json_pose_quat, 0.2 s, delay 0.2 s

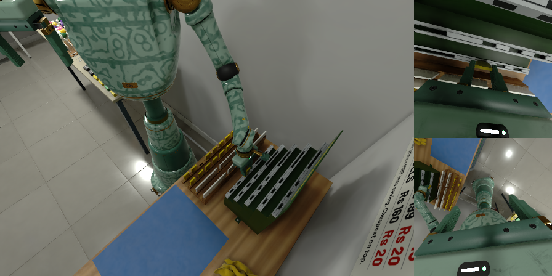R 342 -65 714, 0 0 -100, 0 -100 0, 110. L 352 478 176, 17 18 -97, 74 -67 0, 35. Base. Camera 728 337 959, -57 -4 -82, -3 100 -3
{"right": {"position": [0.342, -0.065, 0.714], "rotation": [0.000, -1.000, 0.000, 0.001], "gripper": 0.110}, "left": {"position": [0.352, 0.478, 0.176], "rotation": [0.049, -0.908, -0.401, -0.114], "gripper": 0.035}, "base": [0.000, 0.000, 0.000]}

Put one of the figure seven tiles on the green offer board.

{"left": {"position": [0.351, 0.478, 0.165], "rotation": [0.050, -0.908, -0.401, -0.114], "gripper": 0.000}}
